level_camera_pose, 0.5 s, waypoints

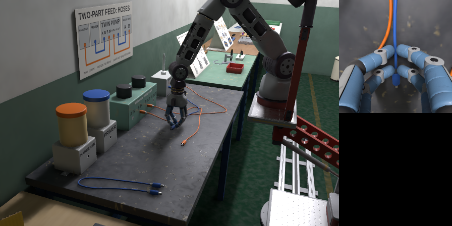R 55 636 1368, 1 100 0, 91 -1 -41, 1, tips 18 -8 148, 18 9 148, -18 10 146, -18 -9 146. Base. Camera 654, 1 39 92, 100 -4 0
R514659592501600500591499459001t500500500i500500500m500500500r500500500 B500500500

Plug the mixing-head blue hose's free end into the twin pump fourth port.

R514649594500600500587500450000t500507497i500491496m500495498r500504498
